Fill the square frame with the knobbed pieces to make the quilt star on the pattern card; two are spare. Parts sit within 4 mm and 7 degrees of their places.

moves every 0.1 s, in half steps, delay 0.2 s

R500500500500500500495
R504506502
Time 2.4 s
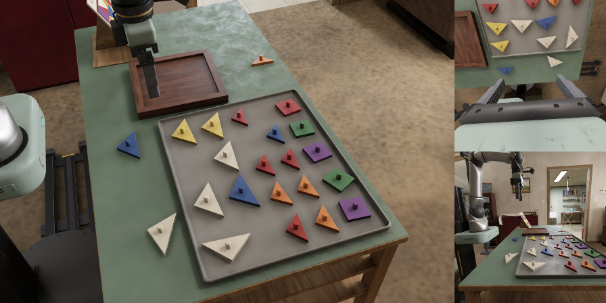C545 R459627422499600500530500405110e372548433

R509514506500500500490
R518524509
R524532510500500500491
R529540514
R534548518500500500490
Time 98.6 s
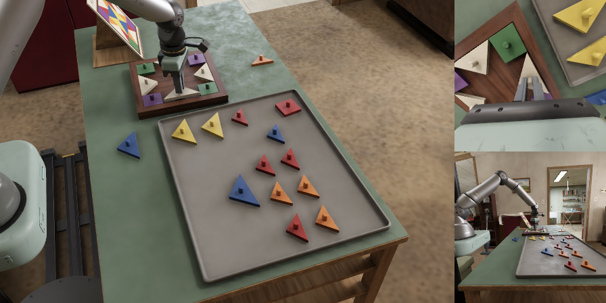C545 R461694501499600501485500401011e413581447

R500506500
R499506498
R499506498
R500506500
R500504500
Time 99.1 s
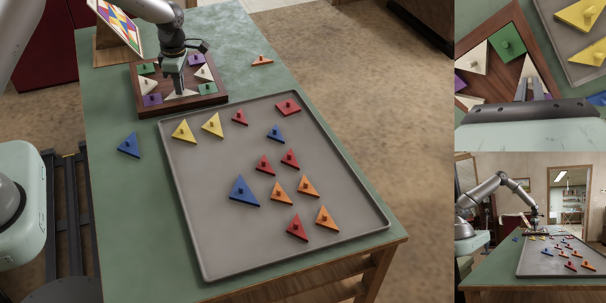C545 R460695501499600501485500401011e413582447

R499502498
R501504497
hold
hold
hold
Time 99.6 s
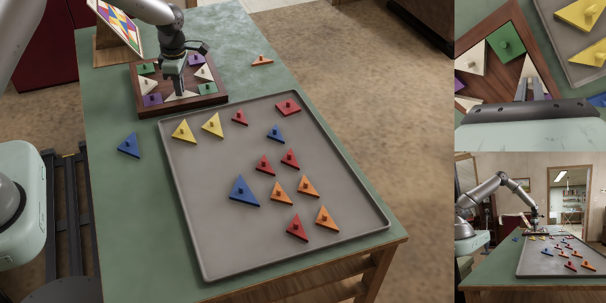C545 R460696501499600501485500401011e413582447

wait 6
R500502500500500500517
hold
hold
hold
hold
hold
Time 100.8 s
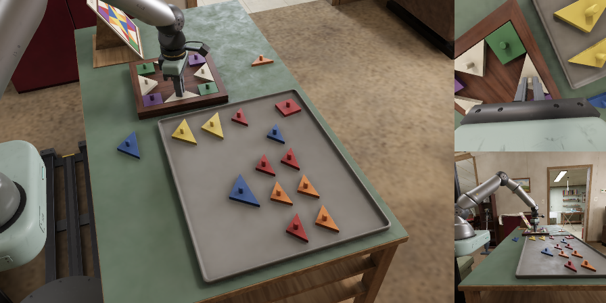C545 R461697501499600501485500401011e413582447

hold
hold
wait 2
R499488498
R501474497
R502464496
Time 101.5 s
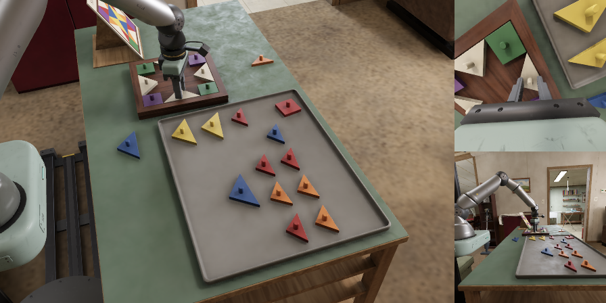C545 R461697501499600501485500401028e413582447

R508460490
R517462474500502500500
R526468456500504500500
R535480440500508500500
R541488432500512500500
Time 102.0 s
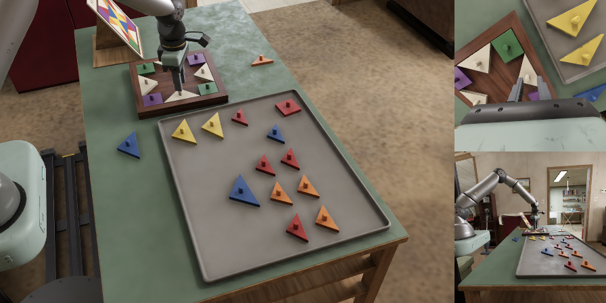C545 R462688498499600501485501401028e412577443

R546494425500518500500
R548496422500522500500
R548500417498524501500
R550502416498524501500
R551500418500524500500
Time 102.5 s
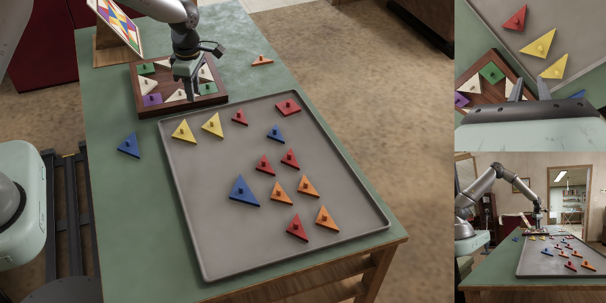C545 R474684479499600501471501404028e415573434

R553498418500524500500
R553500418500524500500
R553502418500524500500
R554502415499524498500
R552504417500524500500
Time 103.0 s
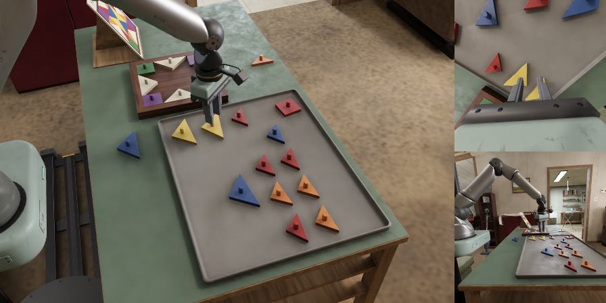C545 R488684456499600501450500413028e421572426

R551504418500524500500
R551504415500524500500
R551502415500524500500
R553502414500524500500
R551502415499524498500
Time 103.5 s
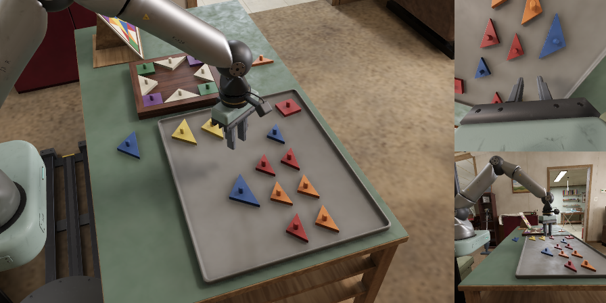C545 R502685433499600501431500427028e429575418

R550500416499524498500
R548500417500524500500
R549502419500524500500
R548504424500522500500
R545506431500518500500
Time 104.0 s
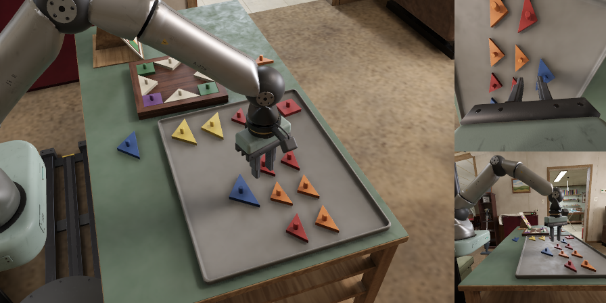C545 R516685409500600501416500445028e438581409

R539510440500514500500
R534516446499512498500
R528524452499508498500
R523528458500504500500
R515532473
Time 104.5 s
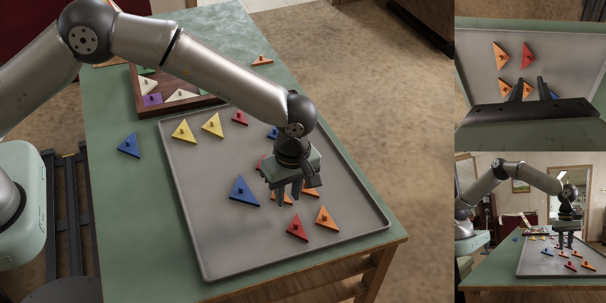C545 R527688391500600501408500460028e447590401

R508536487
R504534495
R502528499
R500522500
R499516503
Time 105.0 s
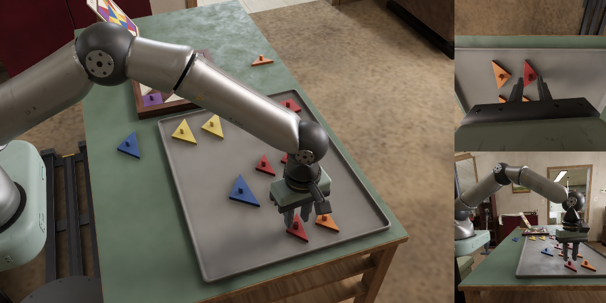C545 R531697384499600501408500461028e452597397

hold
hold
R500502500500500500472
hold
R500500500
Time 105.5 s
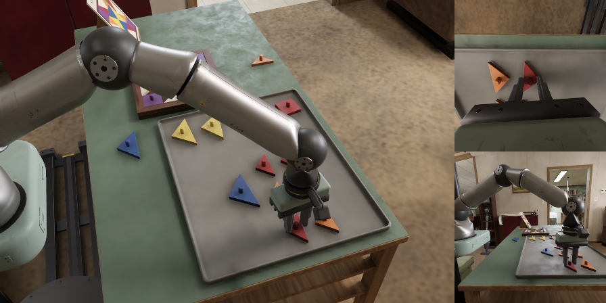C545 R531700384500600501408500461028e452599397

hold
hold
hold
R502488499
R502476499
R500464500
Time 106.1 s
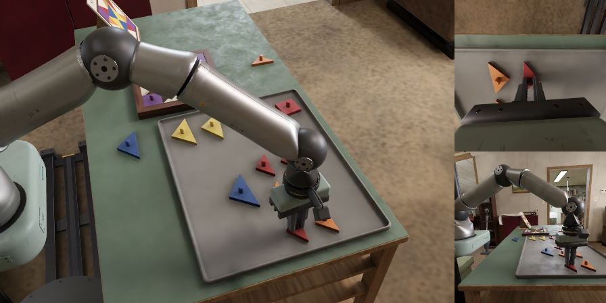C545 R531700384499600501408500461011e452599397

R498456504
R491452516
R481454529500496500500
R466466547500488500500
R455478559500480500500
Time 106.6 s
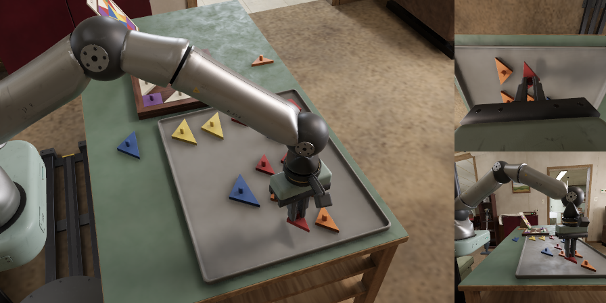C545 R530690386500600501408500461011e449593398

R451488564500474500500
R451492564500470500500
R455496559500466500500
R458498552501466502500
R461498550499466503500
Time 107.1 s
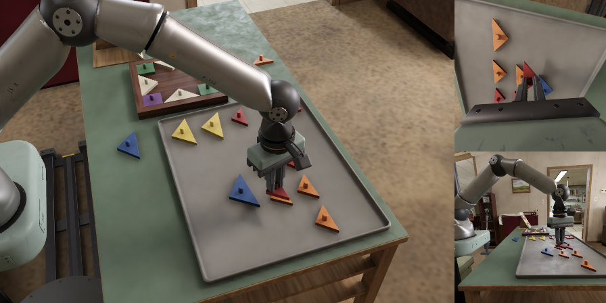C545 R519685401500600501417501444011e440582405

R463498552500466500500
R463500552500466500500
R461500550500468500500
R463500552500468500500
R463498552500466500500
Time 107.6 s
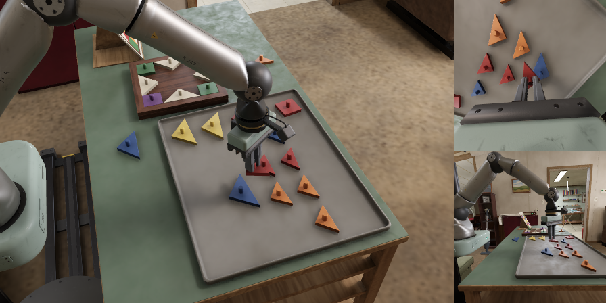C545 R508684416500600501440501420011e433575409

R463500552501466502500
R460502551501468502500
R461500553500466500500
R461496550500466500500
R461496550500466500500
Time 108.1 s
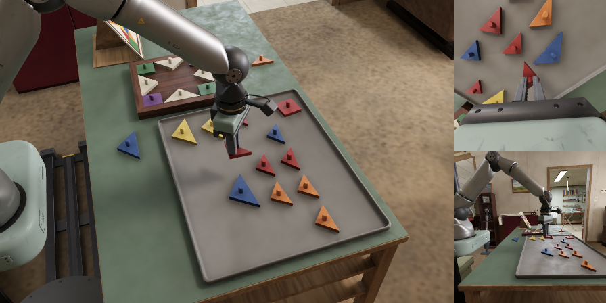C545 R497684430499600501468501405011e427571412

R461498550500466500500
R461500553500466500500
R463500552500468500500
R464496553500468500500
R464496553500466500500
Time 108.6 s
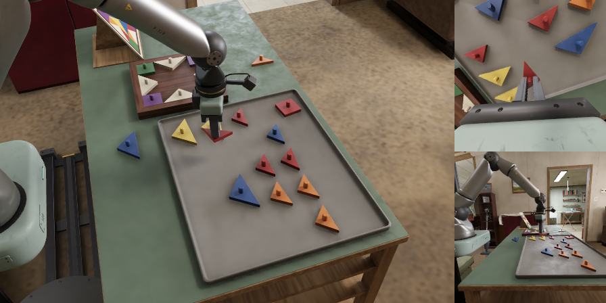C545 R487684444499600501501501400011e422568416

R464498553500466500500
R462500555500466500500
R463500552500466500500
R463498552500468500500
R463498552500468500500
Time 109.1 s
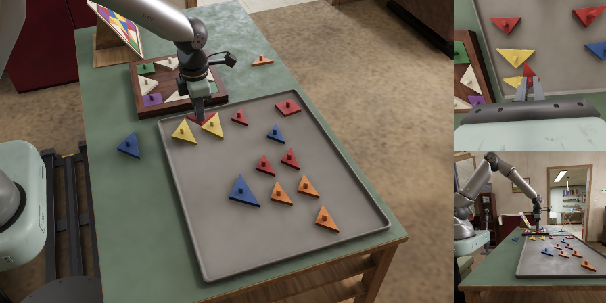C545 R477683459499600500533500405011e419567420

R459498554501466502500
R461498550500466500500
R463498549500466500500
R463500552500468500500
R463502552500468500500
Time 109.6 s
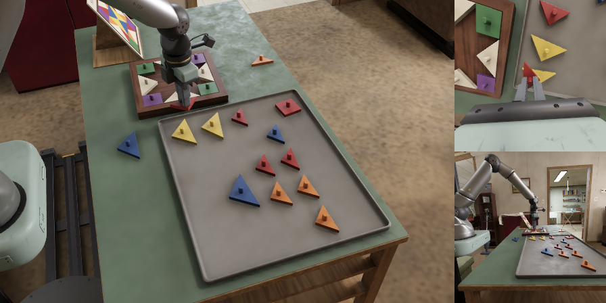C545 R466683473499600500561500421011e416567424

R463500552500466500500
R463498552500466500500
R458498555500466500500
R454500557500468500500
R457502558500474500500
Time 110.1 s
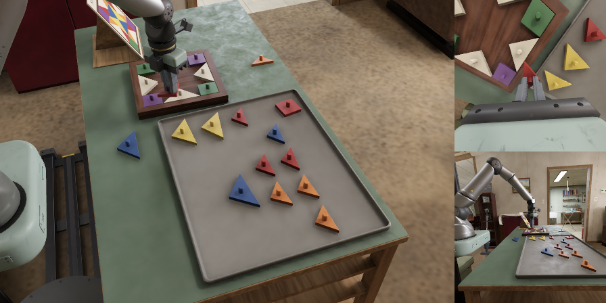C545 R456683488499600499583500444011e414569429

R459506554500480500500
R462512547500486500500
R467518541501490502500
R476524533
R483528521
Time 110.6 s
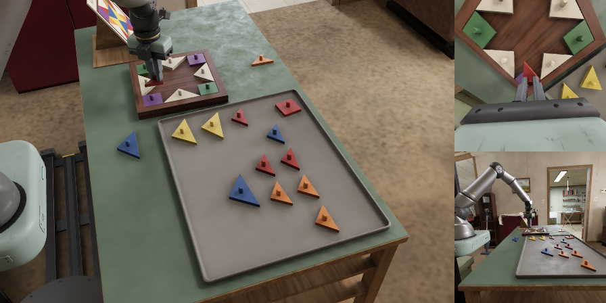C545 R444684503499600499593500465011e412572437

R492528510
R498528504
R501524502
R501518502
hold
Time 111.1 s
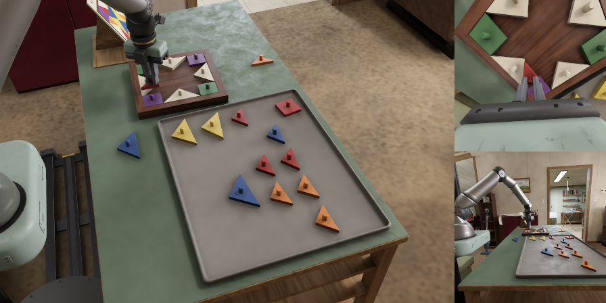C545 R440691508499600499594501466011e413577442

R502502499
hold
hold
hold
hold
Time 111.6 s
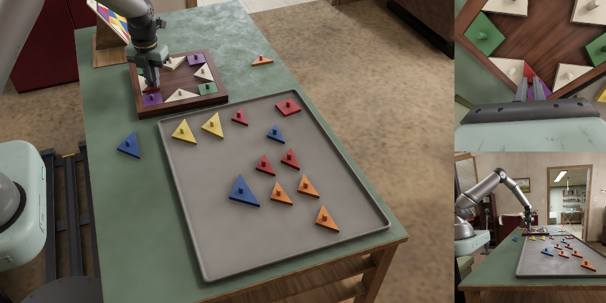C545 R441694508499600499594501466011e413578443

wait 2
R500500500499498498500
R502502499
R502504499
R500506500
R499506498
R499506498
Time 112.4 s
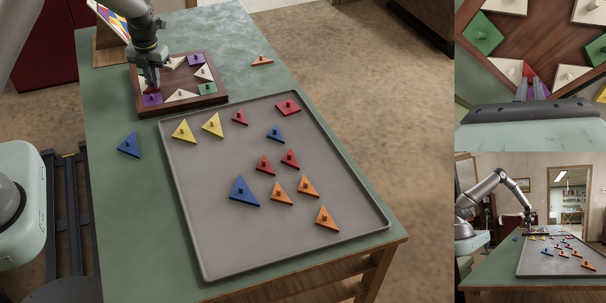C545 R441694508500600499594500467011e413578443

R499506498
R499506498
R499506498
R497504499
R497504499
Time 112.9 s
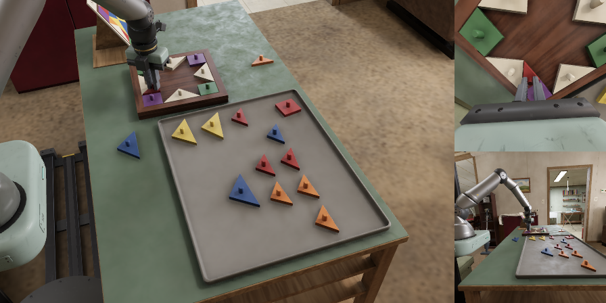C545 R441696507500600499594500467011e414579444

R499504498
hold
R500502500
hold
hold
hold
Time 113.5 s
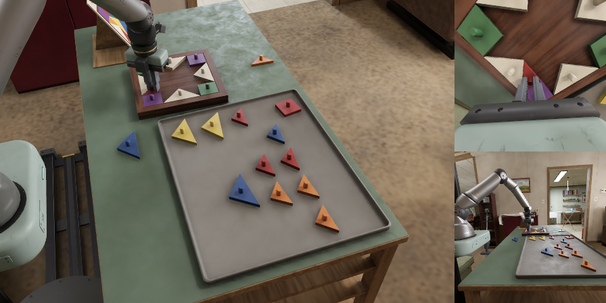C545 R440697507500600499594500467011e414579444

hold
hold
R500500500500500500517
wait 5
R500488500
R500474500
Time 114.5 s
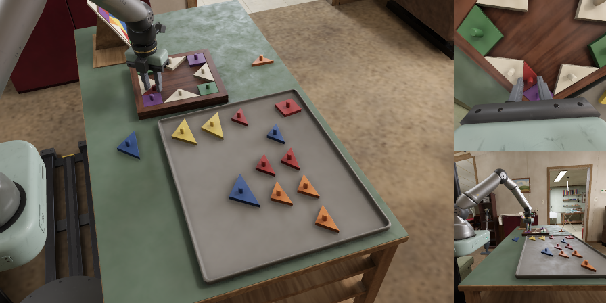C545 R440697507500600499594500467028e414579444

R503464498
R509460492
R522464478
R536468464500502500500
R551480454501504502500
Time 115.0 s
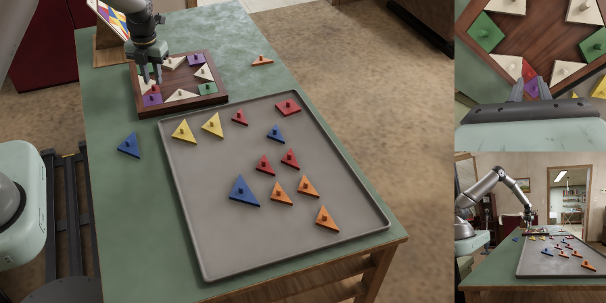C545 R442689506500600499594500467028e412576441

R561488447500504500500
R567496438500506500500
R569498434500510500500
R572500432500510500500
R571500430500510500500
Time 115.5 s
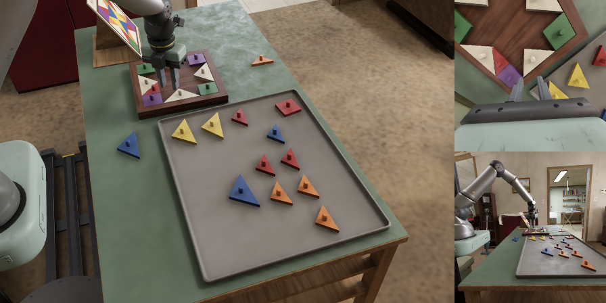C545 R457685491499600499593500463028e417572432

R573500429500510500500
R577500431500510500500
R576502434500508500500
R570502436500508500500
R569500434500510500500
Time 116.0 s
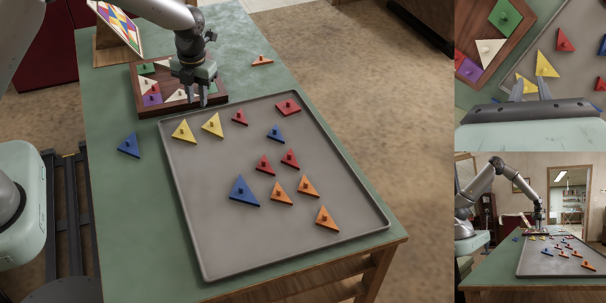C545 R477685472499600500589501454028e424572422

R570498431499510498500
R571500430499510498500
R572502432500510500500
R572502432500510500500
R573502434500510500500
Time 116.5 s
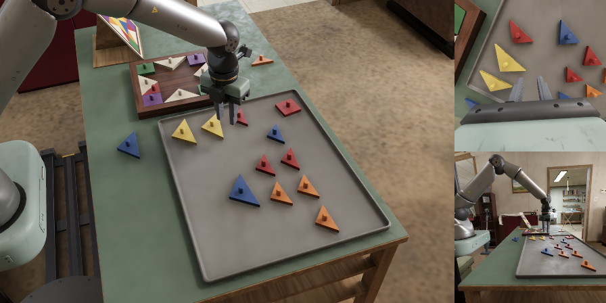C545 R497685453499600499584500446028e432576414

R569504434500508500500
R569506434500508500500
R569502434499510498500
R570502436499510498500
R568504440500508500500
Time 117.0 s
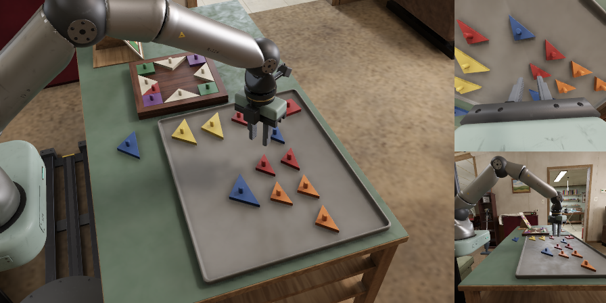C545 R516686435499600500579501439028e441584406

R563506443500508500500
R556508448500506500500
R550512452499504498500
R544522461499504498500
R535528469
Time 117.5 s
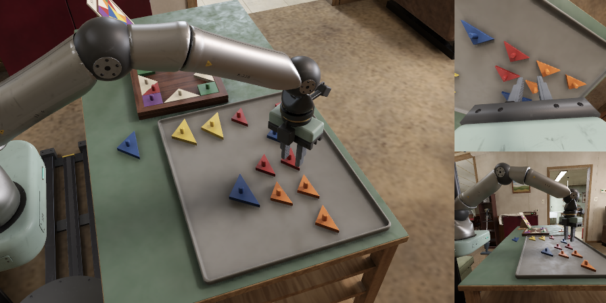C545 R533687419498600499575501434028e451596399

R523534480
R511536488
R504534495
R503530498
R502524499
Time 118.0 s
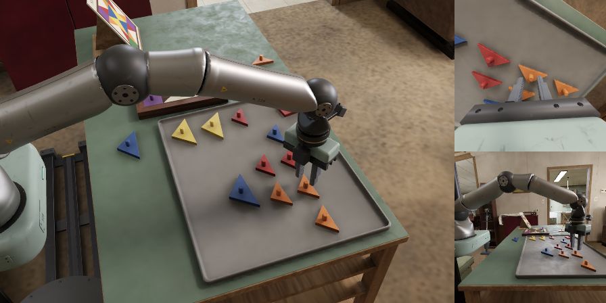C545 R540696412499600499574500433028e456607397

R500516500
R500508500
hold
R500500500
R500500500500500500472
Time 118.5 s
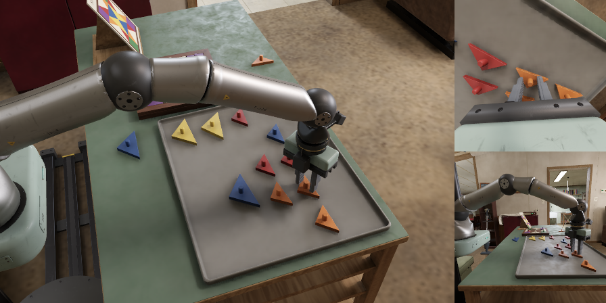C545 R540700412499600499574500433028e457610397

R500500500
hold
hold
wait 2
R500488500
R500474500
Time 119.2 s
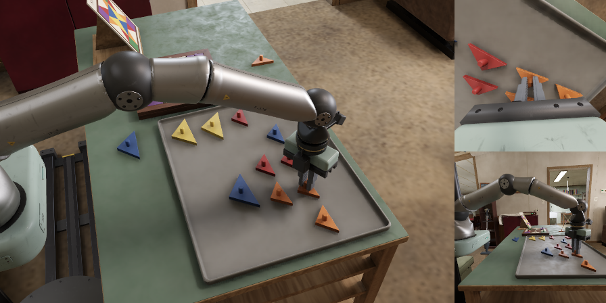C545 R540700412499600499574500433011e457610397

R498462501
R495458503
R484456516501502502500
R471456529
R457466543500506500500
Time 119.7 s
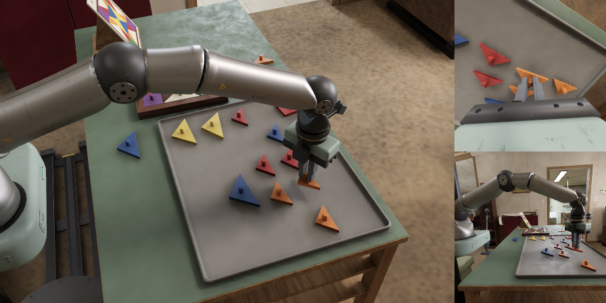C545 R540692413499600499574500432011e456606397

R446476556500512500500
R437486564500516500500
R432492567500520500500
R429494567500522500500
R428496565499524503500
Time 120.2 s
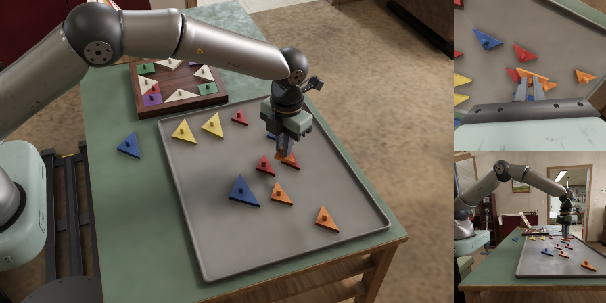C545 R526685427499600500566500425011e447591402

R431498566499524503500
R432500570500524500500
R429500570500522500500
R427500571500522500500
R427500571500524500500
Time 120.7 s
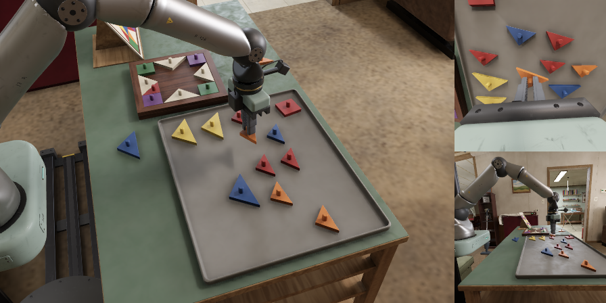C545 R506684446499600500548500412011e437580413

R429498570500524500500
R432498570501522502500
R432498570501522502500
R432496570500522500500
R432494570500522500500
